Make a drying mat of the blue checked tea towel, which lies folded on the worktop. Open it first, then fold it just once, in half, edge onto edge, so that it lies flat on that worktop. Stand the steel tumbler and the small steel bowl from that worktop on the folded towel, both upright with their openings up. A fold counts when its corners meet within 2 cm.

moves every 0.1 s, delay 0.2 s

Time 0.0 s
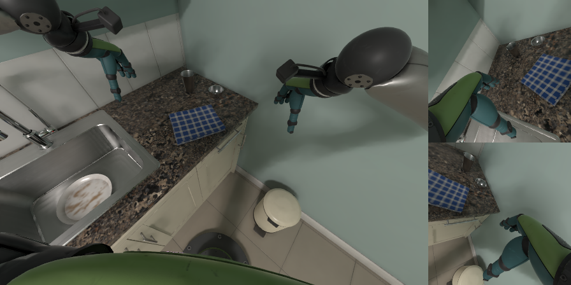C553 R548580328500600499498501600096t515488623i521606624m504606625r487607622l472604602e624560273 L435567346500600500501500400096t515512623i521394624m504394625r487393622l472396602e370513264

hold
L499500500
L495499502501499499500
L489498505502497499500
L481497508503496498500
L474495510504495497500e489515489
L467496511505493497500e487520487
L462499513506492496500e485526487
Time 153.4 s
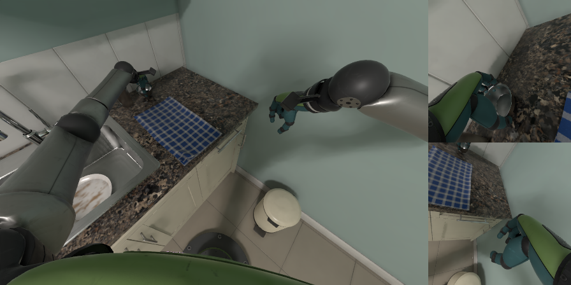C553 R547590328500600500472500596018t515524624i515570625m507544574r490540566l478539560e628559266 L406627431497599516519516403067t515492625i521410625m504409625r487412622l473411609e406581314

L533500461499505499500
L533500461500505499500
L534501461500506499500
L533501462499506500500
L533501462499505500500
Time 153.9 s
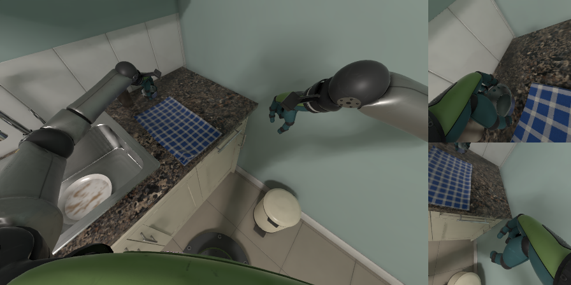C553 R547590328500600500472500596018t515524624i515570625m507544574r490540566l478539560e628559266 L421621413498599516511516402067t515492625i521410625m504409625r487412622l473411609e390585303

L533501461499505499500e488501487
L533501461499506499500
L533501461499506500500
L533501461499506500500
L531504464499505500500
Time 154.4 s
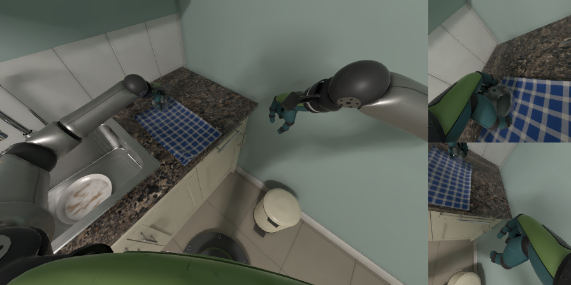C553 R547590328500600500472500596018t515524624i515570625m507544574r490540566l478539560e628559266 L438621392500599516501516401067t515492625i521410625m504409625r487412622l473411609e383587295

L527512469499504500500
L521518477499503500500
L510522488
L502518498500501499500
L500510501t499479498m501507500
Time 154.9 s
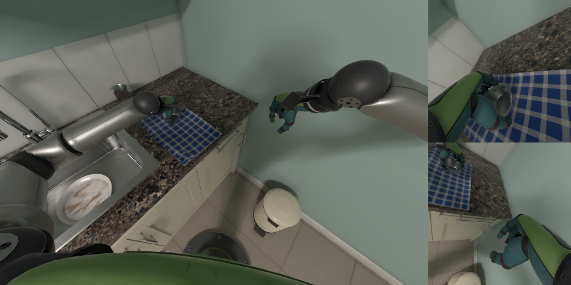C553 R547590328500600500472500596018t515524624i515570625m507544574r490540566l478539560e628559266 L453626374501599516493516401067t515492625i521410625m504409625r487412622l473411609e382591291

hold
hold
hold
Lt500488499i499506500m501504500r501502500
Lt500499500i500501500m500501500r500501500
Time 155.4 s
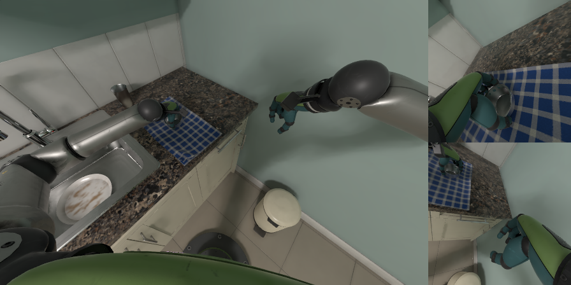C553 R547590328500600500472500596018t515524624i515570625m507544574r490540566l478539560e628559266 L454631374502599516492516402068t514492624i521410625m504408625r487412622l473411609e382593290

Lt500501500i500499500m500499500r500499500l500499500
Lt500501500i500498500m500498500r500498500l500498499
Lt500501500i500497500m500497500r500497500l500497499
Lt500502500i500497500m500497500r500496500
Lt500510500i500493500m500492500r500492500l500493497
Lt500515499i500489499m500488500r500489500l499488495
Lt501514499r500490500l499489495
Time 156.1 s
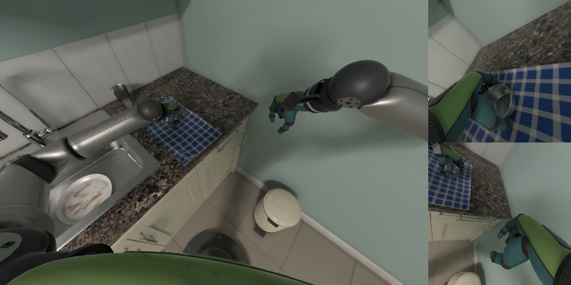C553 R547590328500600500472500596018t515524624i515570625m507544574r490540566l478539560e628559266 L454631374502599516492516402075t514496624i522406625m504405625r487408622l473410609e382593290

Lm500495500r500492499l499491496
Lm500500499l500495497
Lm500501500l500497498
hold
hold
hold
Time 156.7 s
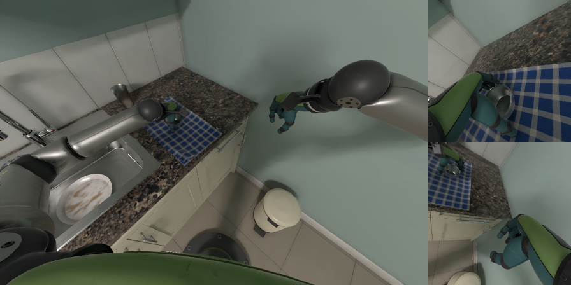C553 R547590328500600500472500596018t515524624i515570625m507544574r490540566l478539560e628559266 L454631374502599516492516402096t515511623i522396624m504395625r487395621l473399604e382593290

hold
L500483500t500497501i499502501m500503500r500502500l499498499
L500465500t500496501i499505502m500502500e497485507
L500454500t500499500i500502501m500502500
L498452501t500499500
L490453506499498500500i500499500
L480460511499496501500
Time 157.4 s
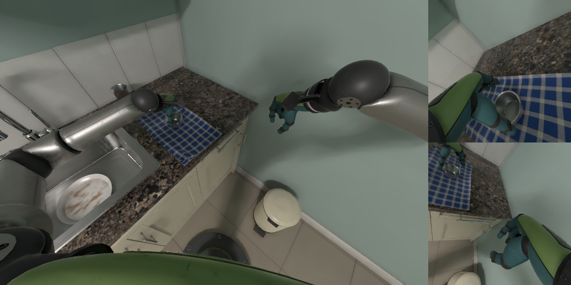C553 R547590328500600500472500596018t515524624i515570625m507544574r490540566l478539560e628559266 L454619374501599516492516402095t515508624i521399626m504397625r487397621l472400605e381588293

L469473516500495501500
L460486521500493501500
L456496523500492501500
L455499524500492501500e493491495
L456500524500493501500
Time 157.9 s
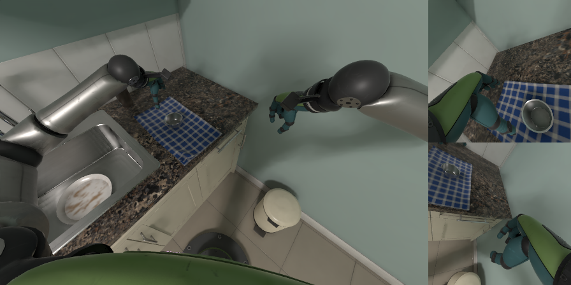C553 R547590328500600500472500596018t515524624i515570625m507544574r490540566l478539560e628559266 L441601381499599515500515401095t515508624i521398626m504397625r487397621l472399604e379581294

L456500524500493501500
L456500523500492502500
L456500523500492502500
L456500524500492502500
L455500524500492501500
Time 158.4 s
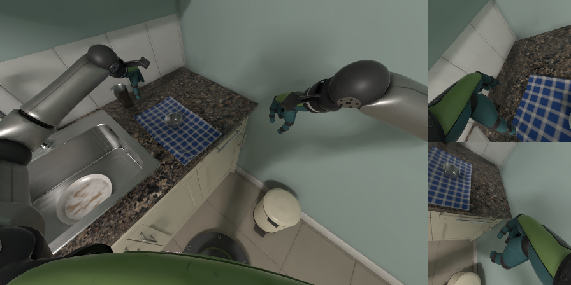C553 R547590328500600500472500596018t515524624i515570625m507544574r490540566l478539560e628559266 L419601393496599514512514402095t515508624i521399626m504397625r487397621l472399604e377578293

L456500524500493501500
L457500523500493502500
L463500520500493502500e508493511
L470500516500494501500
L482499510501497501500
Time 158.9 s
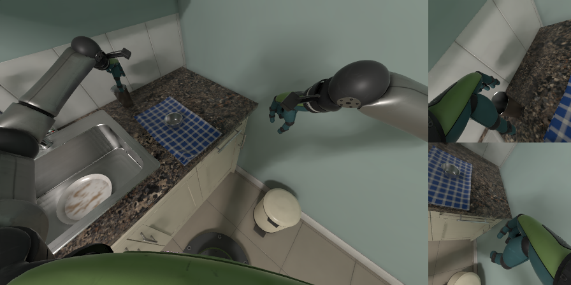C553 R547590328500600500472500596018t515524624i515570625m507544574r490540566l478539560e628559266 L392601407491599511527513405095t515508624i521399626m504397625r487397621l472399604e381576297

hold
hold
hold
L500512500
L500524501
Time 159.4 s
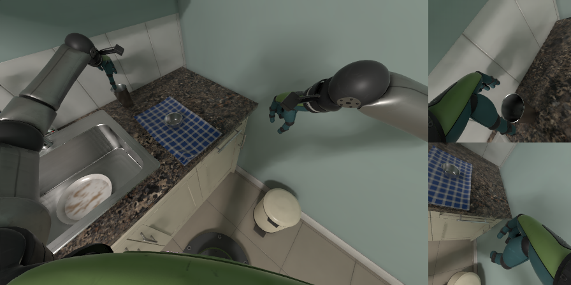C553 R547590328500600500472500596018t515524624i515570625m507544574r490540566l478539560e628559266 L384601411489599511531514406095t515508624i521399626m504397625r487397621l472399604e383574300

L500531501
L500530501
L500526500
L500520500
L500510500
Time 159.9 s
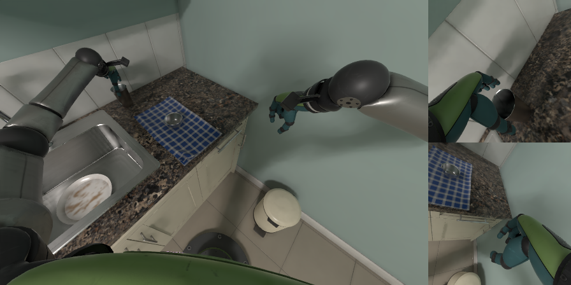C553 R547590328500600500472500596018t515524624i515570625m507544574r490540566l478539560e628559266 L384612412489599511531514406095t515508624i521399626m504397625r487397621l472399604e383579299

hold
hold
L500500500t500496500m500503500r500504500l500503501
Lt500490501i500506500m500508500r500510500l500507503
Lt500487500i500509500m500512500r500513500l500511504
Lt500488500i500510499m500512500r500513500l500512503
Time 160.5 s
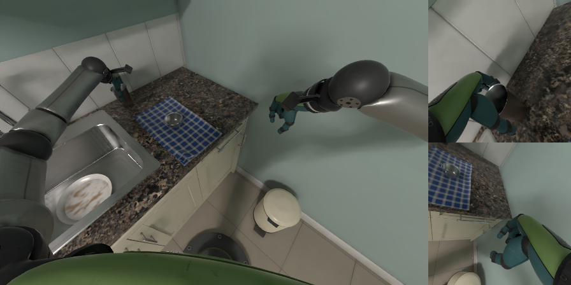C553 R547590328500600500472500596018t515524624i515570625m507544574r490540566l478539560e628559266 L384618412489599511531514406095t515508624i521399626m504398625r487397621l472399604e384581299

Lt499489500i500509499m500512500r500513500l499511501
Lt499489500i500510500m500512500r500512500
Lt500499500i500512500m500499500r500505500
Lt500491500i500502501m500501500r500499500l500494499
Lt501481498i500503500m500502499r500497500
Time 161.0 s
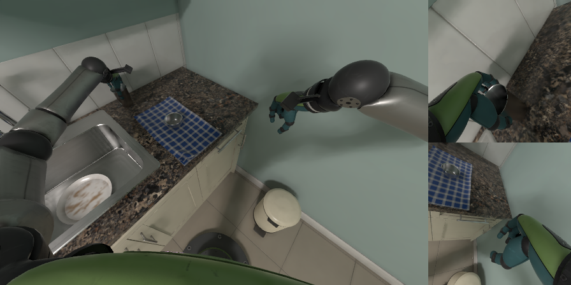C553 R547590328500600500472500596018t515524624i515570625m507544574r490540566l478539560e628559266 L384618412489599511531514406064t515493625i521413625m504413625r487418621l473421610e384581299

Lt502473497i500507500m500506499r500498500
Lt502477497i500510499r501502500
Lt501478497i499513499m500509499r501504500l500502500
hold
Lr500503500
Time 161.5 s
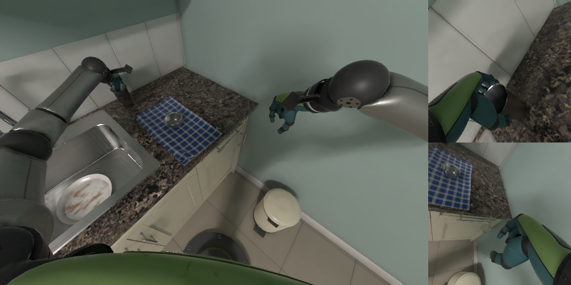C553 R547590328500600500472500596018t515524624i515570625m507544574r490540566l478539560e628559266 L384618412489599511531514406062t516489624i521413625m504412625r487416621l473415609e384581299

Lt501477497
L501497500
L503483499
L507470497500501500500
L522475492500503500500
L538490487500506500500e494498495
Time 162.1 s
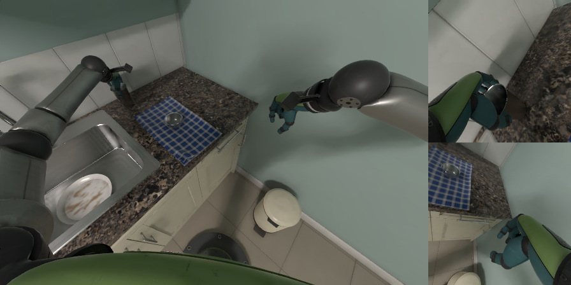C553 R547590328500600500472500596018t515524624i515570625m507544574r490540566l478539560e628559266 L385615411489599511531514406062t516490624i521414625m504412625r487418621l472417610e384580299

L547498485500507500500e495501495
L548500484499508500500
L547501484499508500500
L548500484499508500500
L549500484500507499500
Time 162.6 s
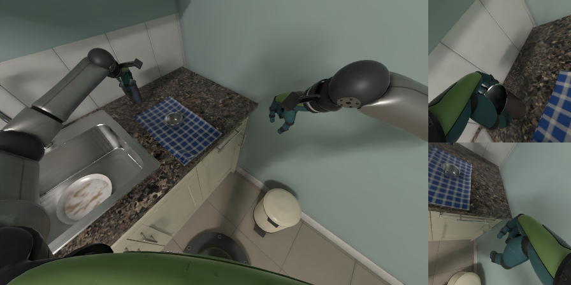C553 R547590328500600500472500596018t515524624i515570625m507544574r490540566l478539560e628559266 L404608405490599513521515403062t516490624i521414625m504412625r487418621l472417610e381579297

L547502485500507499500
L541509486499507500500
L533515489499506500500t500477497r500503500e505506503
L520520494
L507520498
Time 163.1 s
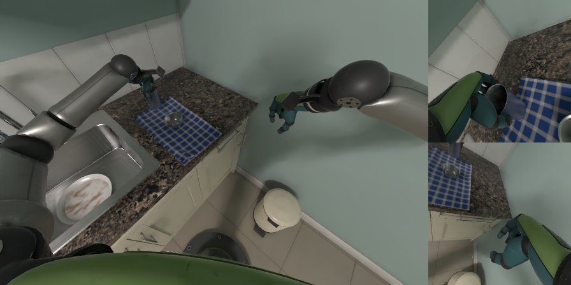C553 R547590328500600500472500596018t515524624i515570625m507544574r490540566l478539560e628559266 L429610396492599514508514401062t516490624i521414625m504412625r487418621l472417610e384583298

L501514500
L499505500
hold
hold
Lt499483498i500509500m501506500
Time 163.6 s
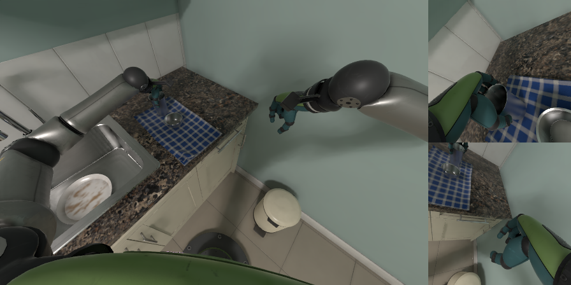C553 R546590328500600500472500596018t515524624i515570625m507544574r490540566l478539560e628559266 L434617395493599514506514401062t516490624i521414625m504413625r487418622l472417610e385586298

Lt500494500i500503500m500502500r500501500
Lt500501500i500499500m500499500r500499500
Lt500501500m500499500r500498500l500498500
Lt500501500i500498500m500498500r500497500
Lt500502500i500498500m500497500r500497500l501499500
Lt500507500i500494500m500494500r500493500l500493499
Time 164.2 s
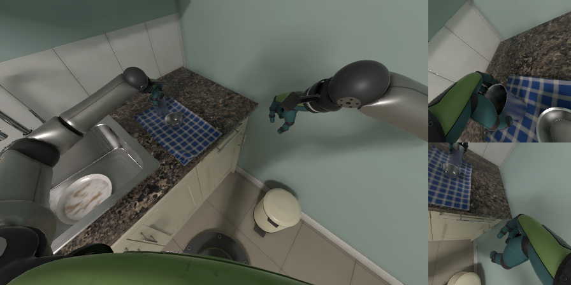C553 R547590328500600500472500596018t515524624i515570625m507544574r490540566l478539560e628559266 L434617395493599513506514401066t516492624i521412625m504411625r487417622l472416610e385586298

Lt500512500i500490500m500490500r500487500l500488496
Lt499513500i500491501m500490500r501486500l499487495
Lt499508500i500493500m500494500
Li500498500m500499500
hold
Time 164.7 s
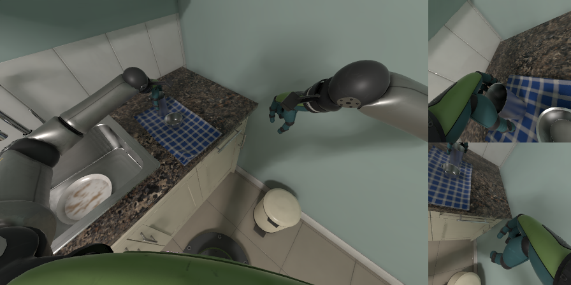C553 R547590328500600500472500596018t515524624i515570625m507544574r490540566l478539560e628559266 L434618395493599513506514401090t515505625i521401626m504400625r487402622l473405607e385586298

Lr500499500
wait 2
L500485500
L500470500
L500460499
L501457497
L504457491498501499500
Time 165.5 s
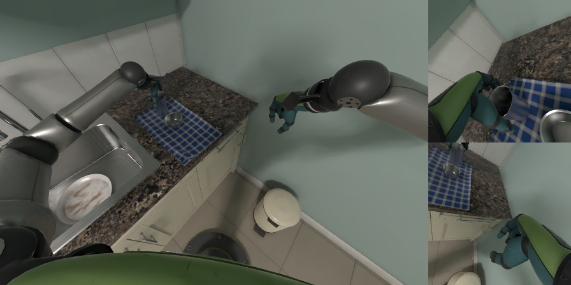C553 R547590328500600500472500596018t515524624i515570625m507544574r490540566l478539560e628559266 L434611395493599514506514401092t515507625i521400625m504400625r488399622l473404606e385584299

L507460484495502498500e499482506
L510466478493502497500
L512470473493502496500
L512476474493502496500
L509482479494502497500
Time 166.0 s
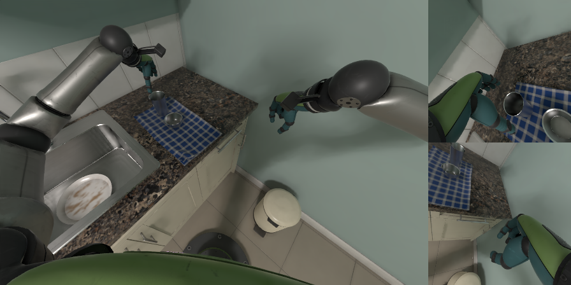C553 R547590328500600500472500596018t515524624i515570625m507544574r490540566l478539560e628559266 L437590388495600508504508400092t515507625i521400625m504400625r488399622l473404606e385575302

L506490488
L502497496
hold
hold
hold
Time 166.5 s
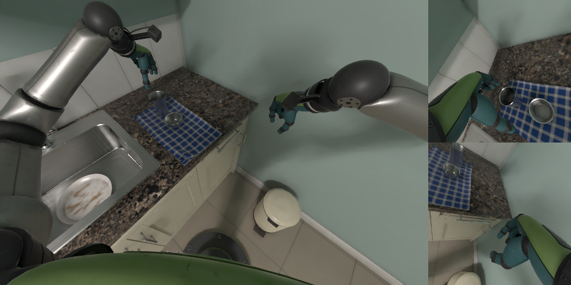C553 R546590328500600500472500596018t515524624i515570625m507544574r490540566l478539560e628559266 L441582379500600501501501400092t515507625i521400625m504400625r488399622l472403606e385573302

hold
hold
hold
hold
hold
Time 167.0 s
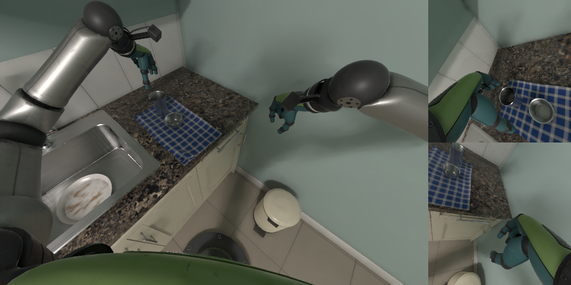C553 R547590328500600500472500596018t515524624i515570625m507544574r490540566l478539560e628559266 L441582379500600500501500400092t515507625i521400625m504400625r488399622l472403606e385573302

hold
hold
hold
hold
hold
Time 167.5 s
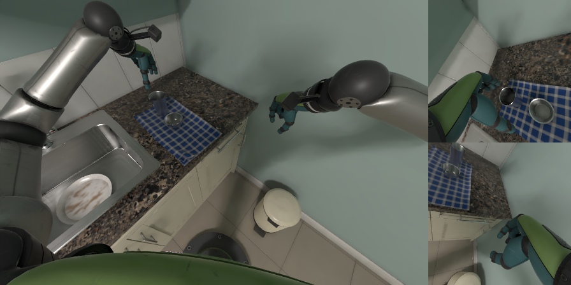C553 R547590328500600500472500596018t515524624i515570625m507544574r490540566l478539560e628559266 L441582379500600500501500400092t515507625i521400625m504400625r488399622l472403606e385573302

done
